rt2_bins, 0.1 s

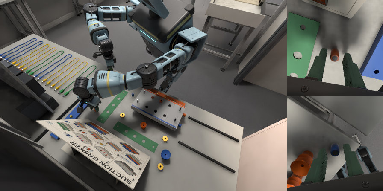R 437 -67 32, 0 -1 -100, -33 -94 1, 30. L 674 160 31, 0 0 -100, 50 -87 0, 30. Base. Camera 688 636 729, -36 -45 -82, -81 59 3

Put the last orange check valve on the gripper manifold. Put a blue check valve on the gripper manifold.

0 128 128 128 128 128 128 184 128 128 128 128 128 128 186 128 128 128
